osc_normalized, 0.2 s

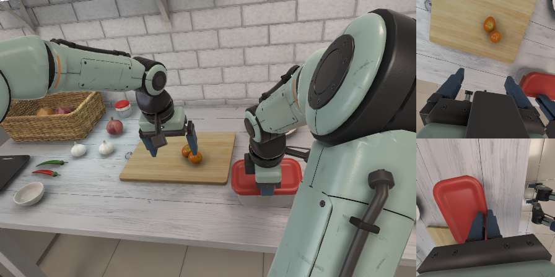R 402 -184 93, 21 2 -98, -97 -8 -21, 11. L 452 43 164, 21 2 -98, 9 -100 0, 94. Camera -66 -202 594, 77 23 -59, 18 -97 -14

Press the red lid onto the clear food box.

[0.002, -0.001, -0.026, 0.000, 0.000, 0.000, 1.00, 0.000, 0.000, 0.000, 0.000, 0.000, 0.000, -1.00]
